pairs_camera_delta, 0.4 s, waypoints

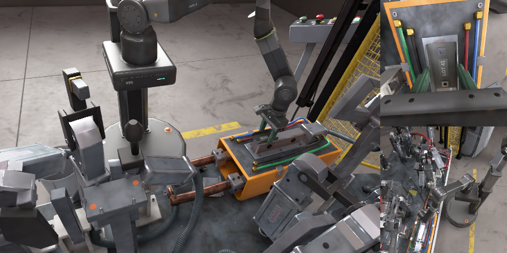R 312 36 1017, -11 74 67, -38 -65 66, 52. Camera 1352, 10 -74 -67

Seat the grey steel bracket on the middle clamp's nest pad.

position x=+4 y=-27 z=-25 rotation rx=+0.4 ry=-0.3 rz=-0.3 grip=-10
